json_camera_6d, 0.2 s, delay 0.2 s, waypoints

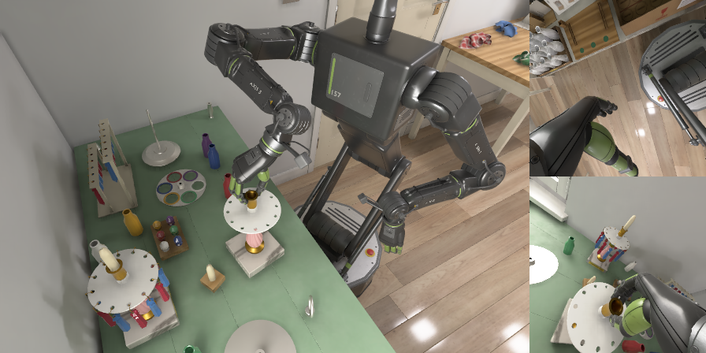R -33 46 789, 0 68 73, -94 26 -24, 20, tips 11 29 124, 24 66 125, 6 64 125, -10 42 57, -22 41 51. L 449 188 1097, 61 6 79, 30 -94 -16, 96, tips 15 12 123, 21 -106 124, 4 -106 125, -13 -107 122, -28 -104 102. Base. Camera 1630, -1 -69 -73
{"right": {"position": [-0.033, 0.046, 0.789], "rotation": [0.351, 0.687, -0.637, -0.936, 0.260, -0.235], "gripper": 0.020, "thumb": [0.011, 0.029, 0.124], "index": [0.024, 0.066, 0.125], "middle": [0.006, 0.064, 0.125], "ring": [-0.010, 0.042, 0.057], "little": [-0.022, 0.041, 0.051]}, "left": {"position": [0.449, 0.188, 1.097], "rotation": [-0.735, -0.333, 0.591, 0.299, -0.941, -0.159], "gripper": 0.096, "thumb": [0.015, 0.012, 0.123], "index": [0.021, -0.106, 0.124], "middle": [0.004, -0.106, 0.125], "ring": [-0.013, -0.107, 0.122], "little": [-0.028, -0.104, 0.102]}, "base": [0.000, 0.000, 0.000]}

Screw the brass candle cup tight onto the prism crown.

{"right": {"position": [-0.032, 0.045, 0.787], "rotation": [0.234, 0.714, -0.659, -0.972, 0.176, -0.154], "gripper": 0.006, "thumb": [0.023, 0.064, 0.108], "index": [0.021, 0.047, 0.119], "middle": [0.005, 0.048, 0.117], "ring": [-0.010, 0.042, 0.057], "little": [-0.021, 0.041, 0.051]}, "left": {"position": [0.449, 0.189, 1.097], "rotation": [-0.734, -0.332, 0.592, 0.299, -0.941, -0.158], "gripper": 0.096, "thumb": [0.015, 0.012, 0.123], "index": [0.021, -0.106, 0.124], "middle": [0.004, -0.106, 0.125], "ring": [-0.013, -0.107, 0.122], "little": [-0.028, -0.104, 0.102]}, "base": [0.000, 0.000, 0.001]}
